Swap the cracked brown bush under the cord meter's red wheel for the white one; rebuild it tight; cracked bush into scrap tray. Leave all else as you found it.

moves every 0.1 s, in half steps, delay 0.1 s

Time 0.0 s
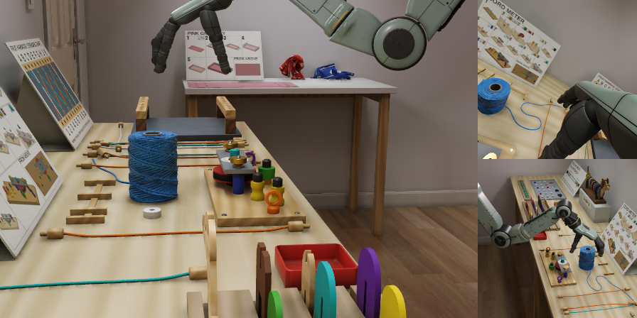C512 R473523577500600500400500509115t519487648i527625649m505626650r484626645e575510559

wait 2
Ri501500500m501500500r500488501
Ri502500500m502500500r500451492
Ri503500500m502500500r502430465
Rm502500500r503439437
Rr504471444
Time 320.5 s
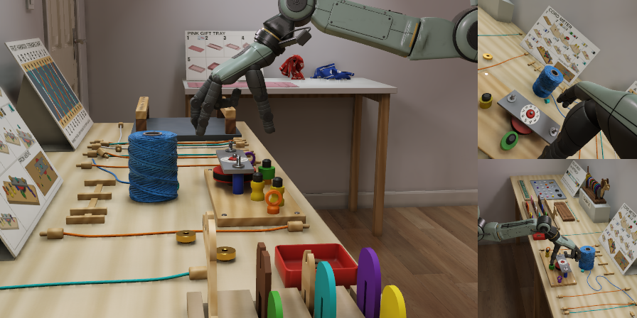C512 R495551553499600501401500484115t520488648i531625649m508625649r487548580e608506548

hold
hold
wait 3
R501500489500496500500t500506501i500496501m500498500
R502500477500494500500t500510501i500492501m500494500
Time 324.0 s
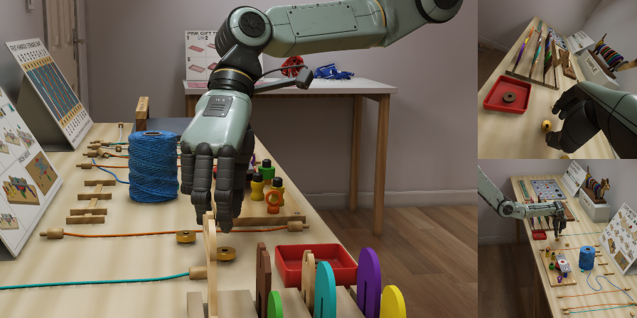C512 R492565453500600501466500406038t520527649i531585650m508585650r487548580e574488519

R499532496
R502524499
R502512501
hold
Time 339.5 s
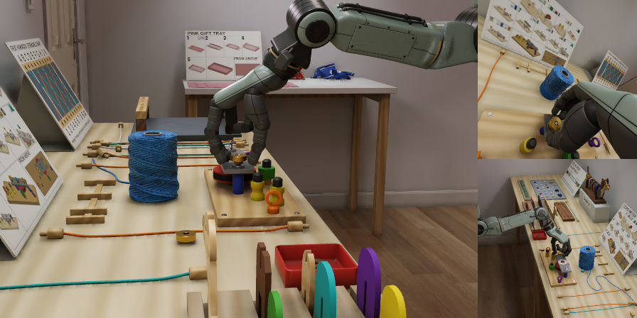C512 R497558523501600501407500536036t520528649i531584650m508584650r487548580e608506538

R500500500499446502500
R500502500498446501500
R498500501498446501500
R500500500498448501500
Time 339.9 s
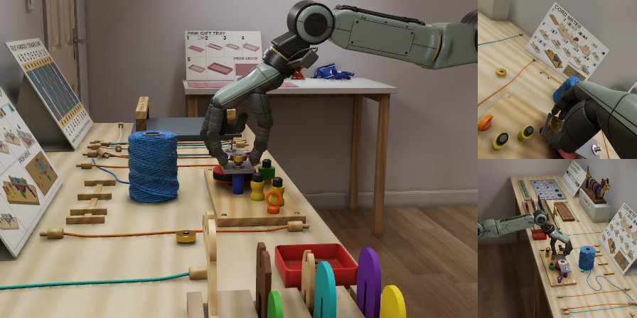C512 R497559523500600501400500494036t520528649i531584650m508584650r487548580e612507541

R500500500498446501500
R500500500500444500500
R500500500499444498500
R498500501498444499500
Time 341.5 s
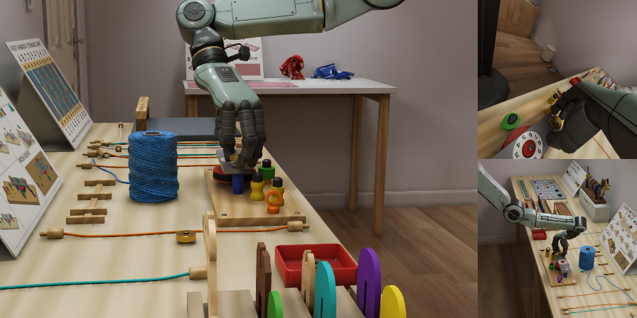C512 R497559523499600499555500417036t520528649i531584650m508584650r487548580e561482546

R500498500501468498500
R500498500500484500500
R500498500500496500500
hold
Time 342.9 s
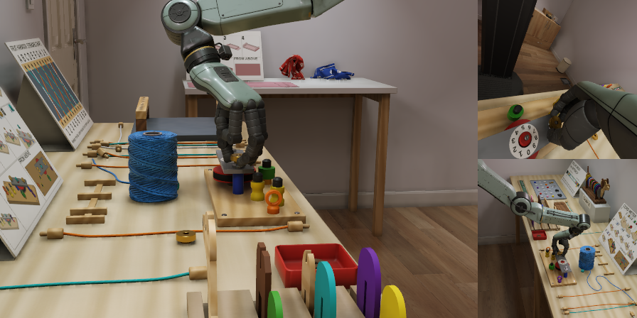C512 R497559523500600499571499429023t520535649i531576650m508576649r487548579e553474543

Rt502523492r500500496
Rt501516496i499491498m500494498r500500497
Rt502517495i498491497m500493498r500500497
Rt502519494i498489497m500492497r500501497
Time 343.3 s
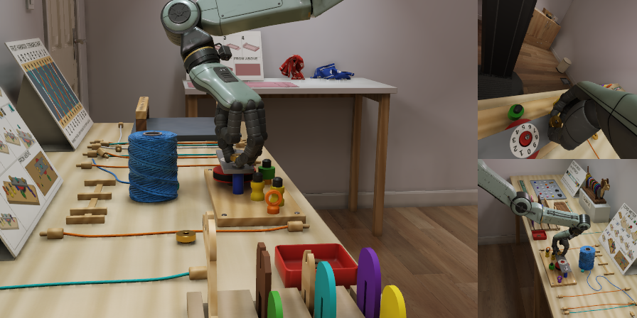C512 R497559523500600499571499429019t520537648i531575650m507575649r487548575e553474543

R502500499500502500500t501516495i498491497m500494498r500501497
R502500499500514500500r500501497
R502500499500526500500t502518495r500501497
R500500500500540500500t503520494i498490497m500493497
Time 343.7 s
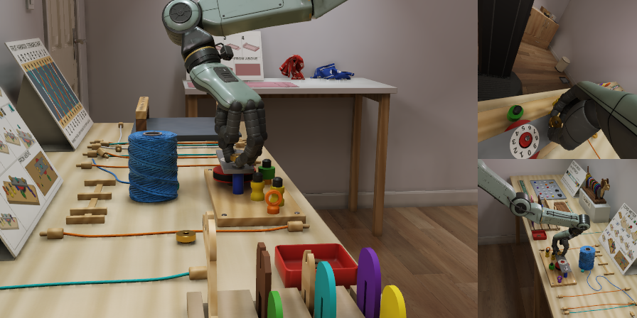C512 R497559523500600499567499426020t519536648i531575650m508574649r487549571e554476543

R500500500500554500500t504523493i498489497m500491497r500501498
R500500500500566500500t504524492i498488496m500491496r500502499
R502500499500574500500
R501500498501578502500
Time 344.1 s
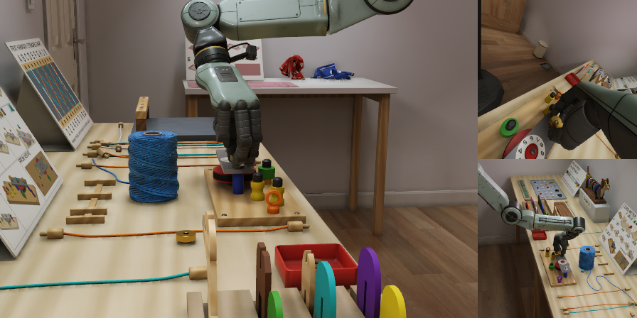C512 R497559523500600500533500406019t519537648i531575650m508574649r487551568e566486547

R501500498501582502500
R501500498499584502500
R501500498501580502500
R499500498501576502500
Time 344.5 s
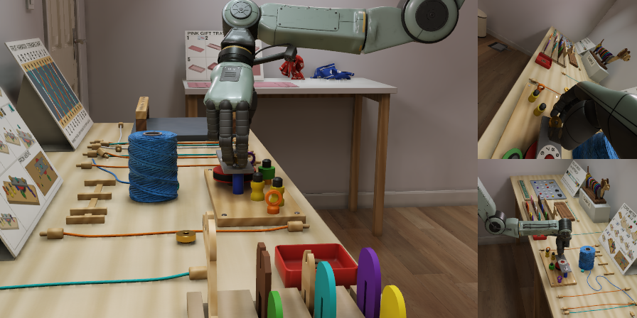C512 R497559523500600500479500402019t519536648i531575650m508574649r487552568e586499547

R499500498501570502500
R499500498501566502500
R499500498501564502500
R499500498501560502500
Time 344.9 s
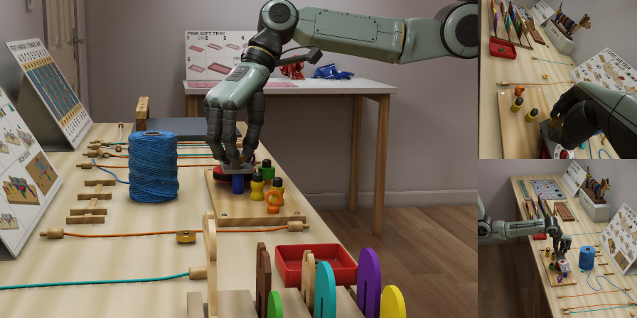C512 R497559523500600500425500434019t519536648i531574650m508574649r487552568e602504545

R499500498501556502500
R497500497502554501500
R497500497502552501500
R498500499502552501500
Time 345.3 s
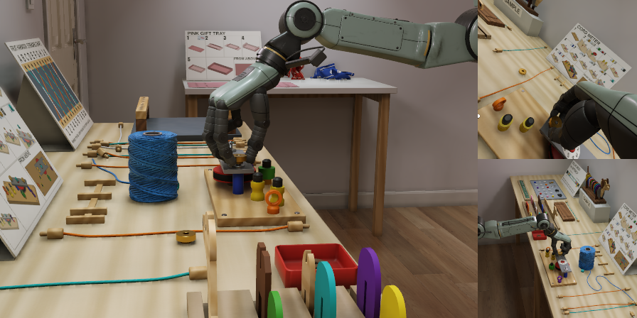C512 R497559523500600500404500473019t519536648i531574650m508574649r487552568e610506543

R498500499502554499500
R497500497500554500500
R497500497502556499500
R498500499502556499500t506524492
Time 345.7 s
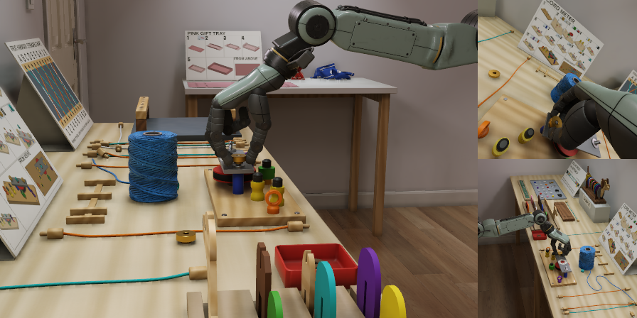C512 R497559523500600499401500514019t518537648i531574650m508574649r487552568e612507541

R498500499502556501500
R498500499502560499500
R495500497502566499500
R495502497502570499500
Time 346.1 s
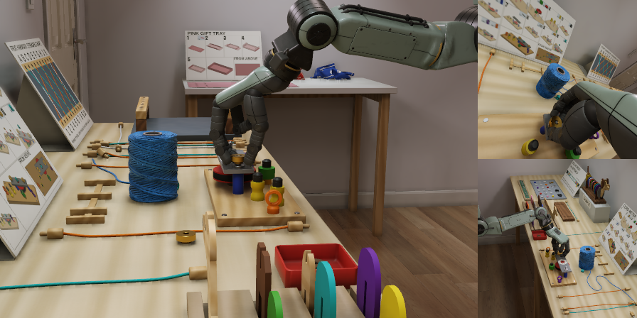C512 R497559523500600499417500556019t520537648i531575650m508574649r487552568e607505537

R496502499501574498500
R496502499501580498500
R496502499501582498500
R496502499501582498500
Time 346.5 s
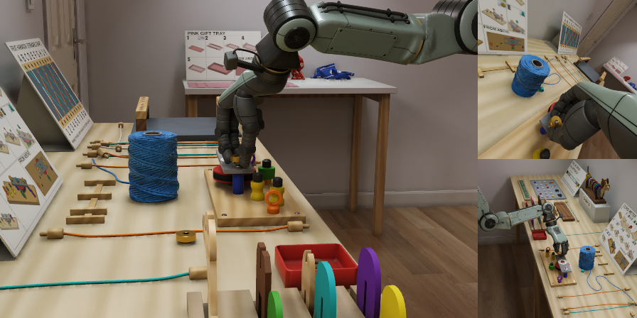C512 R498559523499600499461500592019t520537648i531575650m508574649r487552568e593500530

R496500501501582498500
R498500501501580496500
R498500501501578496500
R498500501499572498500
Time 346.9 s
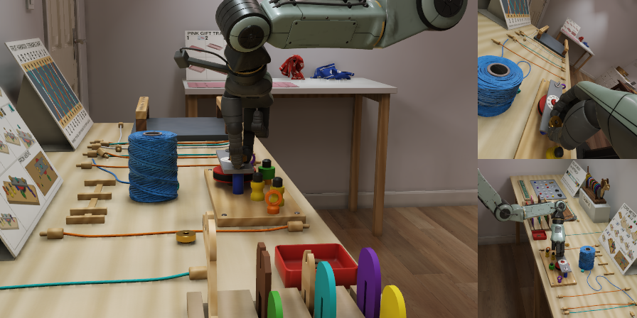C512 R498559523499600500523500597018t520537648i531575650m508574649r487552568e574490523

R499500502499560498500
R499500502499546496500
R499500502499534498500
R499500502499518498500
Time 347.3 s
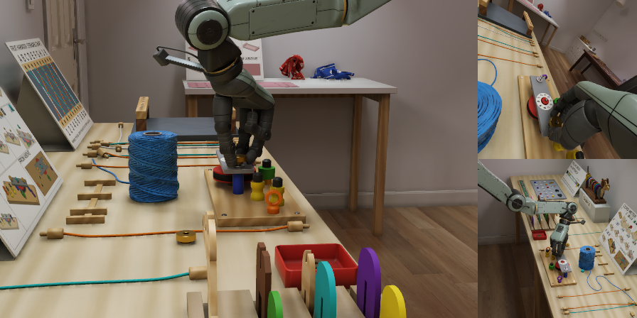C512 R497559523500600500564500576018t520537648i531575650m508574649r487552568e559477522

hold
hold
R501500502t504519494i498490497m500493498
Rt501507498i499496499m500497499
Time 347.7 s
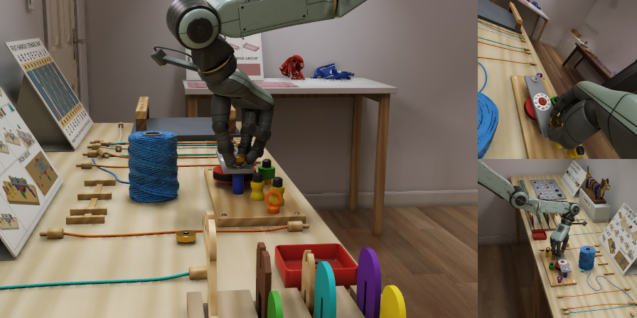C512 R497559523500600500571500571018t520537648i531575650m508574649r487552568e556474522

Rt499500500i500501500m500501500
Rt500499500
Ri500501500m500501500
Rt501500500i500501500m500501500
Rt500499500i500503500m500503500
Rt500494500i500508500m500508500r500499503
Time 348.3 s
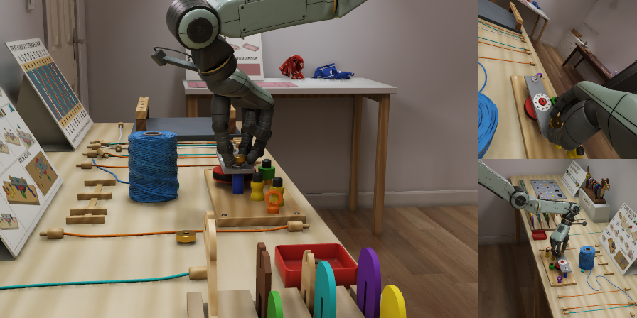C512 R498559523501600500570500571023t520534648i531577650m508576649r487552568e557474522

Rt500493500i500506500m500509501r500497507
Rt500495500m500505501r500497508
Rt500499500i499501500r500498507
R499500498500488500500r500499505
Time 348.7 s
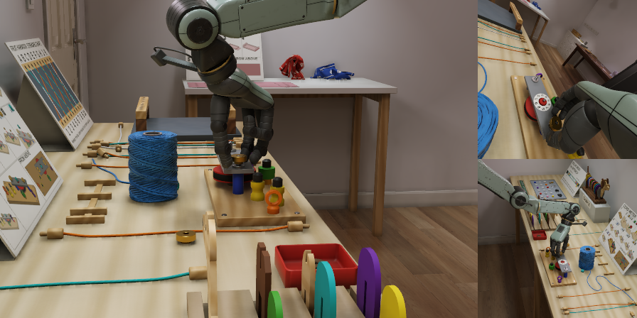C512 R497559523501600500570499571037t519528648i531583650m508584650r487549575e556474522

R499500498500474500500
R500500500500458500500r500500502
R502500501500444500500
R502502499501432502500
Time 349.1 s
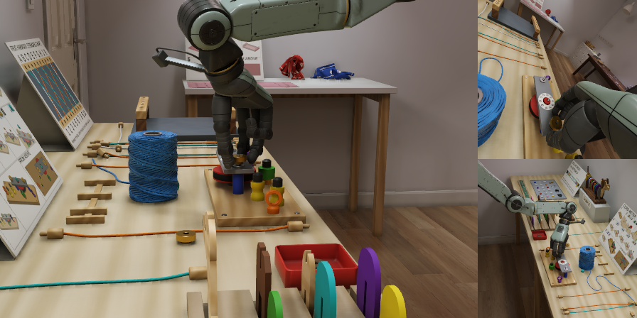C512 R497559523501600500550500586036t520528648i530584650m508584650r487548579e562480522

R502502499501426502500
R502502499501422502500
R500502500501418502500
R500500500501418502500
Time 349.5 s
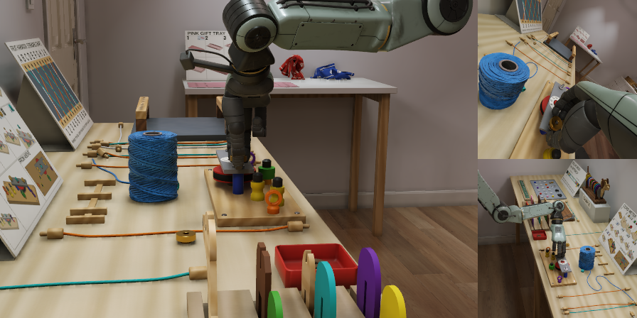C512 R497559523501600500495500600036t520528648i530584650m508584650r487548579e580493524

R500500500501418502500
R500500500501420502500
R500500500499422502500
R500502500499428502500
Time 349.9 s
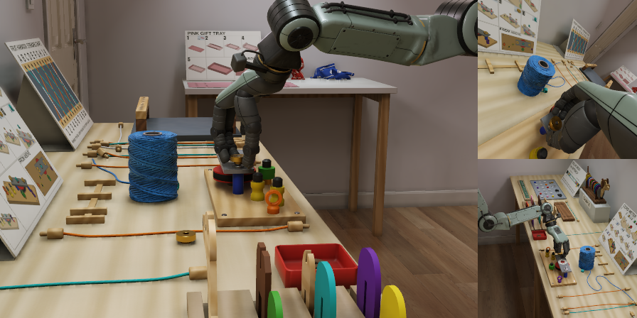C512 R497559523501600501443500582036t520528648i530584650m508584650r487548579e597502532

R500502500499434502500
R500500500499436502500
R500500500499440502500
R500502500498444501500
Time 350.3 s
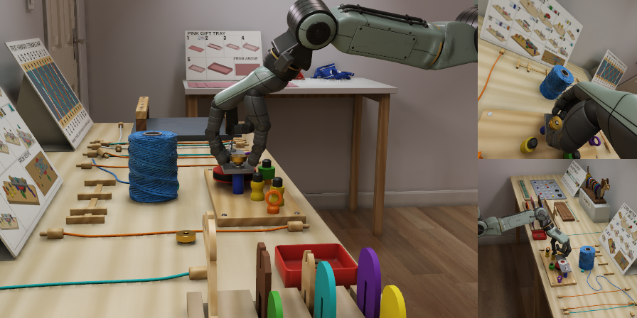C512 R497559523500600501407500537036t520528648i530584650m508584650r487548579e609506538

R500500500498446501500
R500500500498448501500
R498500501498448501500
R498500501498446501500
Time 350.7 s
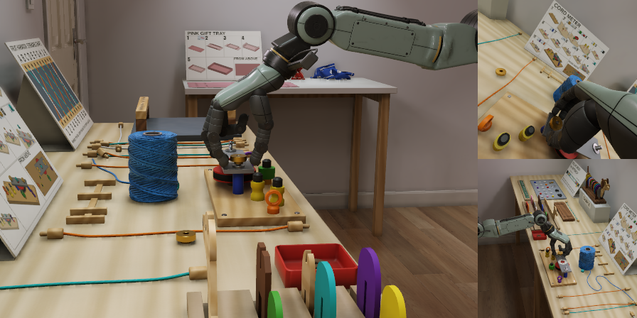C512 R497559523500600501400500496036t520528648i530584650m508584650r487548579e612507541

R498500501498446501500
R499500502498446501500
R501500502500444500500
R500500500500442500500
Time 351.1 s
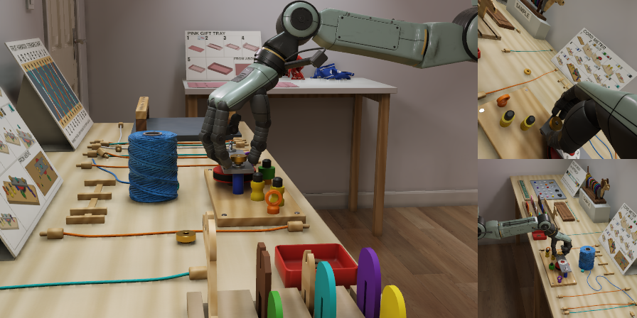C512 R497559523499600501411500455036t520528648i530584650m508584650r487548579e609506543

R498500501498440499500
R498500501498436499500
R501500502499432498500
R501500502499430498500
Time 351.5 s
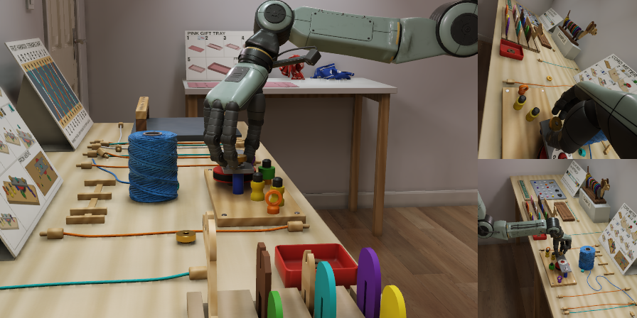C512 R497559523499600500437499422036t520528648i530584650m508584650r487548579e598503546

R500500500499424498500
R500500500501420498500
R498498501501420498500
R498498501499420498500
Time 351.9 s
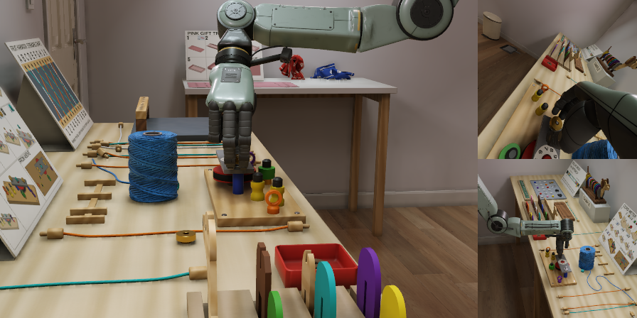C512 R497559523499600500498500400036t520528648i530584650m508584650r487548579e581496548

R500498500499422498500
R502498499501428498500
R502498499501436498500
R500498500501450498500
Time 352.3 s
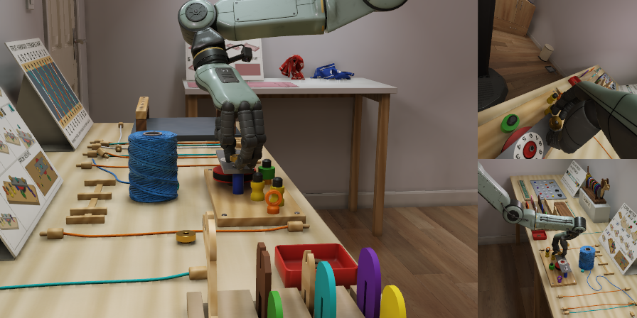C512 R497559523499600499553499415036t520528648i530584650m508584650r487548579e562483546

R500498500502464499500
R502498501502480499500
R502500501
hold
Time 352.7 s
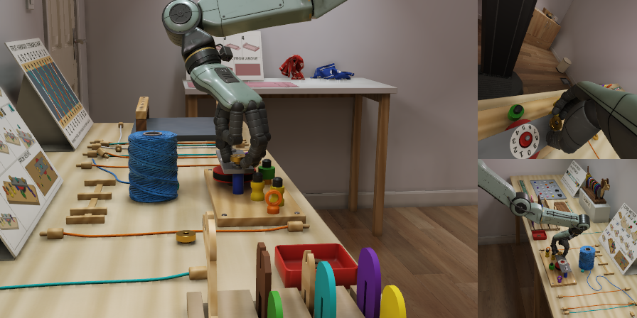C512 R497559523500600499571499430036t520528648i530584650m508584650r487548579e553475543

hold
Rt500503500i500497500m500497500
Rt500506500i500494500m500493500
Rt500509500i500491500m500490500
Rt500504500i500495500m500495500
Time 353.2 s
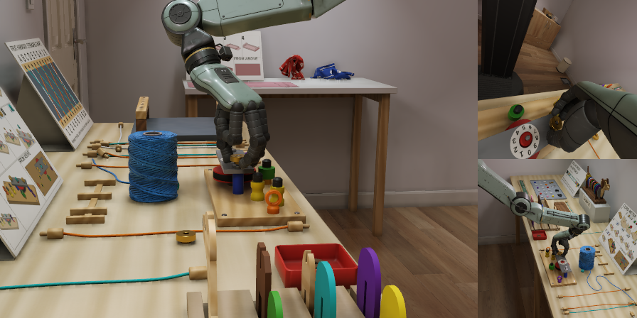C512 R497559523500600499571500429028t520532648i530580650m508579650r487548579e553474543

Rt500499500i500495500m500496500
Rt500507498i500498499m500497498r500500499
Rt501517495i499493497m500492496r500500497
Rt502525492i498490496m500489495r500500496
hold
Rt502517495i499493498m500492497r500500497
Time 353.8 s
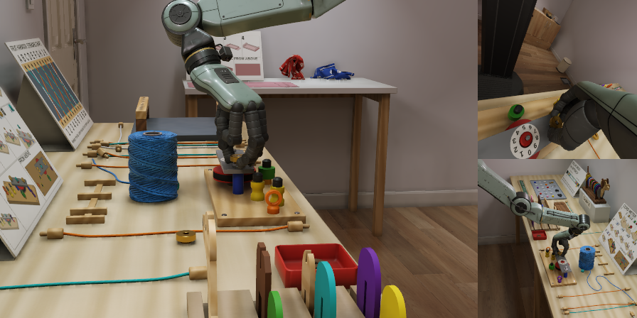C512 R497559523500600499571500429020t520536648i530575649m508575649r487549577e553474543

Rt501515496r500500497
Rr500500497
Rr500501497
R500498500500504500500r500501497
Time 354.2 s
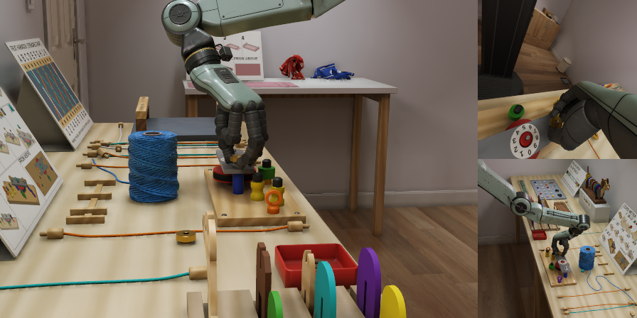C512 R497559523500600499571500429020t520536648i531575649m508575649r487549573e553474543

R500498500500516500500
R500498500500532500500r500501497
R500498500500546500500
R500498500500558500500
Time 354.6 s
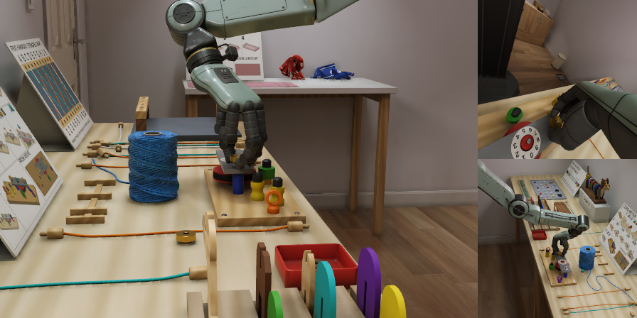C512 R497559523500600500561500421020t519536648i531575649m508575649r487550570e557478544

R500500500500568500500t502517495r500502499
R499500498499574502500t503519494i498491497m499490496
R499500498499580502500t503522493i498490497m499489496
R499500498500582500500t503523493
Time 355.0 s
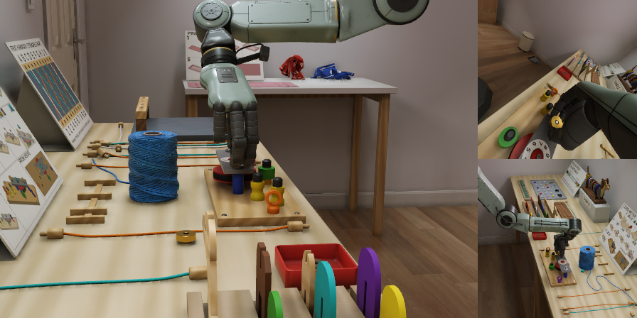C512 R497559523500600500514500401020t520536648i531575649m508575649r487552568e572491548

R499500498500582500500
R499500498501578502500t502523492
R499500498501574502500
R499500498501570502500
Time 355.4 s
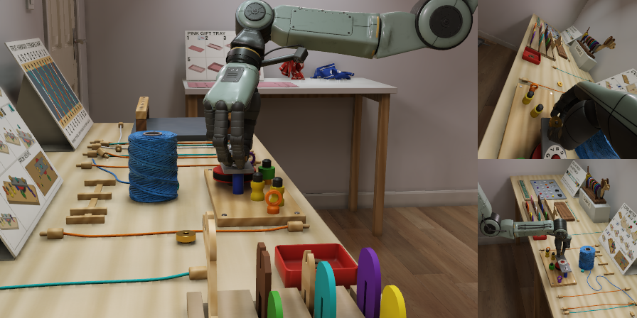C512 R497559523500600500453500411019t520536648i531575649m507574649r487552568e592501547

R499500498501564502500
R499500498501562502500
R499500498502558501500
R499500498502554501500
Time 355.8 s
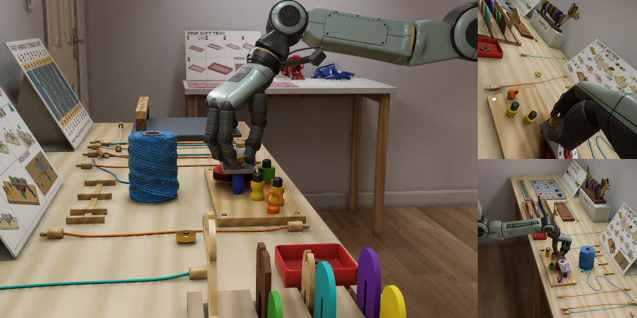C512 R497559523500600499416500446019t520537648i531575649m507574649r487552568e606505544

R499500498502554499500
R498500499502554499500
R498500499502554499500
R499500498502554501500
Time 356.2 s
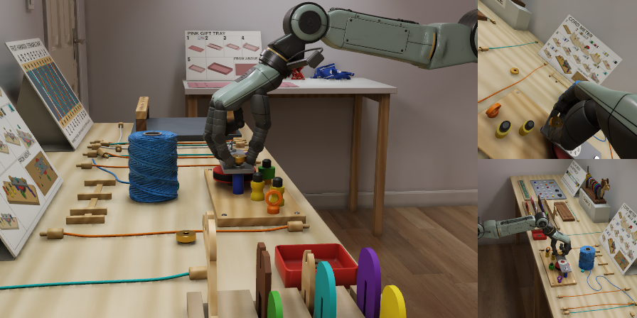C512 R497559523500600500401500486019t520537648i531575649m507574649r487552568e612507542

R498500499502554501500
R498500499502554499500
R498500499502556499500
R498500499502558499500
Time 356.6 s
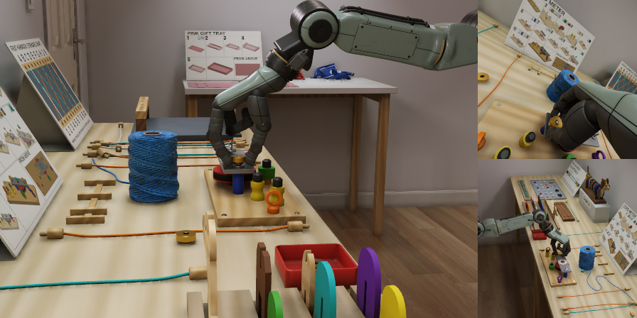C512 R497559523499600500404499528019t520537648i531575649m507574649r487552568e611506540

R498500499501562498500
R498500499501566498500
R498500499501572498500
R498500499501578498500
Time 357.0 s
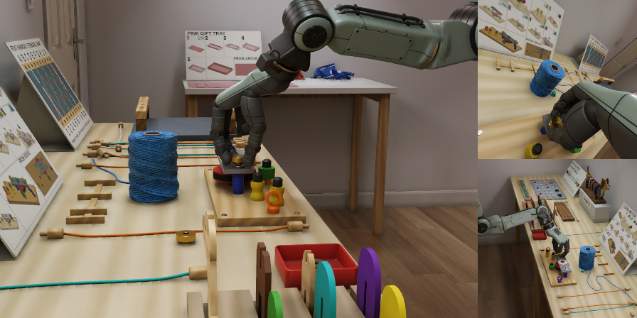C512 R497559523499600499428500569019t519537648i531575649m507574649r487552568e604504535

R498500501503580497500
R498500501503582495500
R498502501501582496500
R498502501501580498500
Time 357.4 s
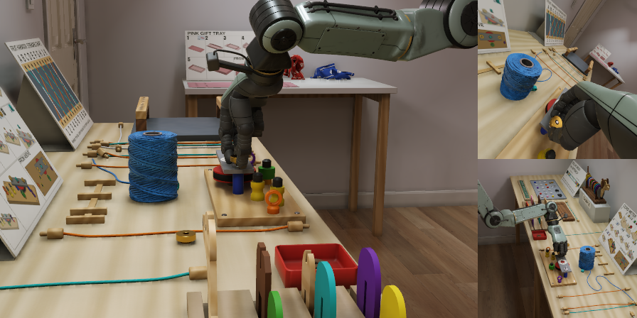C512 R497559523499600500481500598019t519537648i531575649m507574649r487552568e587497527

R498500501501578498500
R498500501499576496500
R498500501499568496500
R500500500499556496500
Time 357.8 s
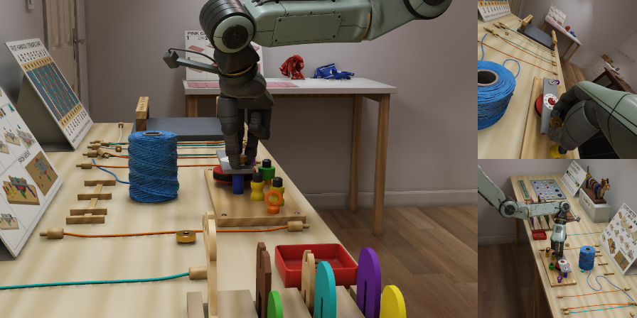C512 R497559523499600500534500594018t519537648i531575649m507574649r487552568e568485522

R501500502499544498500
R501500502499530498500
R500500500499514498500
R500500500499504498500
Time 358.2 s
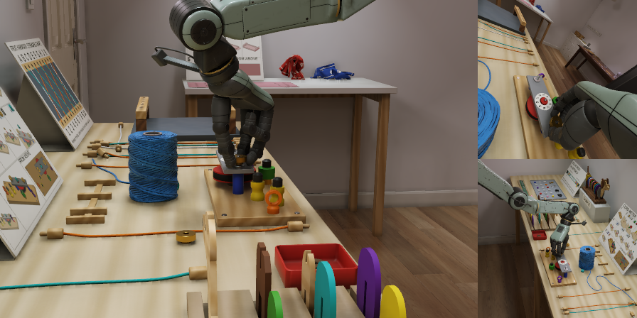C512 R497559523500600500569500572018t519537648i531575649m507574649r487552568e557475522

Rt503518495i498491497m500491496
Rt502515496i498492498m500492497
Rt502510498i499495499m500495498
Rt500503499i500498499m500499499
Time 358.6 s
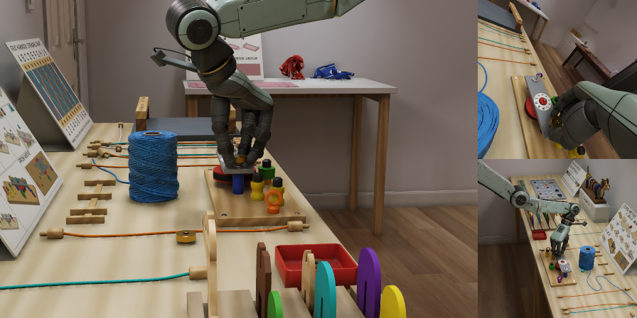C512 R497559523500600500571500571019t519537648i531575649m507574649r487552568e556474522

Rt500500499i501500500m500501500
Ri500501500
Rt500500499m500501500
Rt500499500i499501500m500501500
Rt500497500i500503500m500504500
Rt500494501i500507500m500508500r500498504
Rt500494501i500508500m501508500r500499506
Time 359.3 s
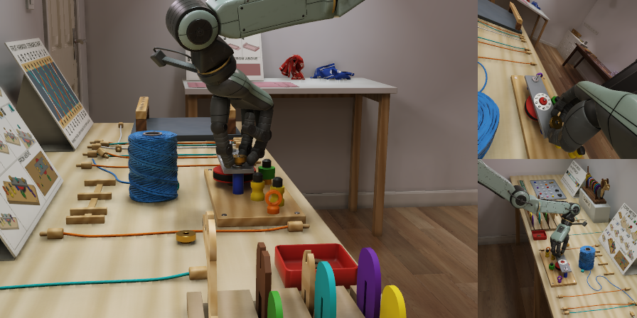C512 R497559523500600500571500571026t519533647i531579650m507578649r487552568e556474522

Rt500496501i500504500m501504500r500499506
R501500502500498500500r500499506
R501500502500486500500r500498505
R502500499500470500500r500498505
